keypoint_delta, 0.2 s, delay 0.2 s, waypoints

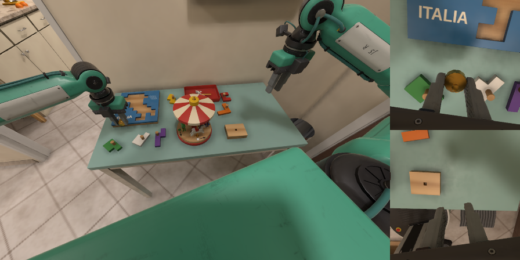R 279 282 392, 0 100 0, 95 0 32, 27. L -316 428 359, 0 100 0, 100 0 7, 28. Camera 512, 0 80 59, 100 0 0

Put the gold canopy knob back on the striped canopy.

R500500500500500500501500500 L513448501493499499508499499
